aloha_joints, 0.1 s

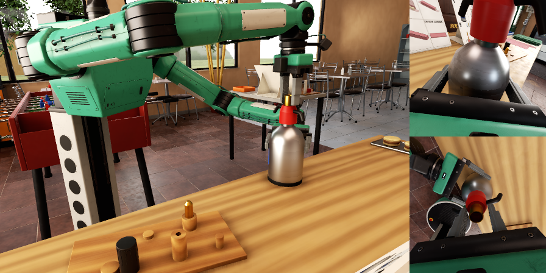R joints 96 9 -89 63 -86 95 -168, 702 -2 245, 0 0 -100, 67 -74 0, 40. L joints 51 22 -54 65 -49 59 -86, 700 -1 107, 1 -99 -14, -100 -1 0, 99. Torso joints 604. Camera 782 -759 370, -39 87 -29, 92 40 -4
[0.892, 0.381, -0.947, 1.127, -0.856, 1.021, -1.496, 0.90, 1.672, 0.151, -1.548, 1.097, -1.499, 1.651, -2.924, 0.36, 0.604]

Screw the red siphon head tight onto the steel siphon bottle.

[0.893, 0.382, -0.949, 1.127, -0.857, 1.021, -1.494, 0.81, 1.673, 0.150, -1.548, 1.095, -1.497, 1.653, -2.925, 0.00, 0.604]
